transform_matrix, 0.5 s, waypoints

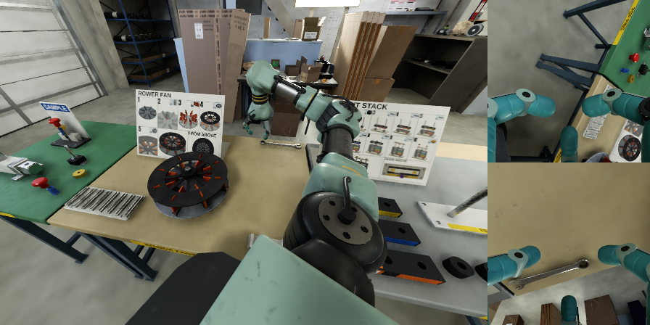R 386 -624 130, 2 -19 -98, 88 -46 11, 66, tips 0 -40 143, 36 21 144, -35 21 143. L 506 317 242, 54 -19 -82, 84 8 54, 30, tips 0 23 132, 20 -12 132, -20 -11 133. Base. Head -54 40. Camera 74 -69 492, 45 -62 -65, -81 -59 0
right matrix: 0.474 0.880 0.024 0.386 0.866 -0.462 -0.193 -0.624 -0.159 0.112 -0.981 0.130; gripper: 0.066; thumb: 0.000 -0.040 0.143; index: 0.036 0.021 0.144; middle: -0.035 0.021 0.143
left matrix: 0.041 0.839 0.543 0.506 0.978 0.078 -0.195 0.317 -0.205 0.539 -0.817 0.242; gripper: 0.030; thumb: 0.000 0.023 0.132; index: 0.020 -0.012 0.132; middle: -0.020 -0.011 0.133
base: 0.000 0.000 0.000
head: -0.940 0.704

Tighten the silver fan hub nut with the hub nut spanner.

right matrix: 0.765 0.643 -0.018 0.351 0.640 -0.764 -0.081 -0.712 -0.066 0.050 -0.997 0.090; gripper: 0.045; thumb: 0.000 -0.028 0.133; index: 0.027 0.016 0.132; middle: -0.027 0.016 0.132
left matrix: 0.041 0.839 0.542 0.506 0.978 0.078 -0.195 0.317 -0.206 0.538 -0.817 0.242; thumb: 0.000 0.024 0.132
